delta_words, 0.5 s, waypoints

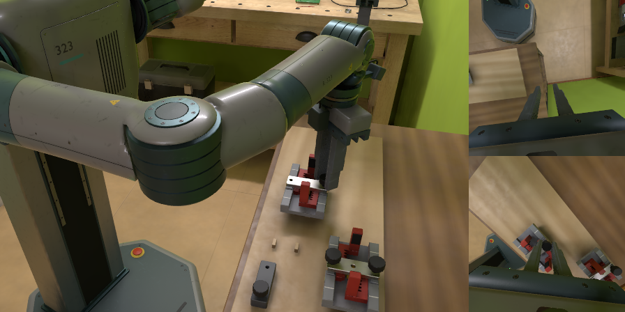R 169 524 649, 0 100 0, 42 0 -91, 24. L 297 422 1022, -1 100 0, 25 0 97, 33. Base. Camera 608, 0 59 81, 100 1 0

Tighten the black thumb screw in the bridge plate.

R right 0 cw 42 close 2 L right 0 B500500500
